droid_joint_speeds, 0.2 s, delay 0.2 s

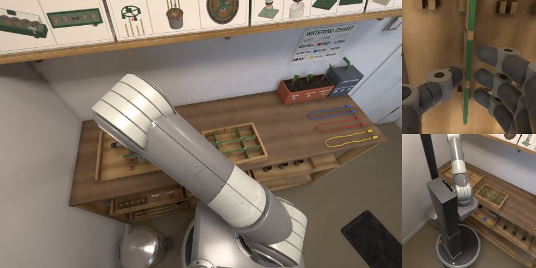R joints -68 48 -13 100 2 33 25, 390 482 69, 11 3 -99, 95 29 12, 14, tips 0 -20 176, 30 17 178, 0 17 178, -30 18 178. Torso joints 890. Base. Head 5 58. Camera 9 163 885, 53 5 -85, 9 -100 0

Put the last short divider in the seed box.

[0.01, 0.04, 0.01, -0.01, 0.02, -0.04, 0.00, 0.91, 0.000, 0.000, 0.000, 0.000, 0.000, 0.000, 0.000, 0.000, 0.000, 0.000, 0.000, 0.000, 0.000, 0.000, 0.000, 0.00, 0.00, 0.00]
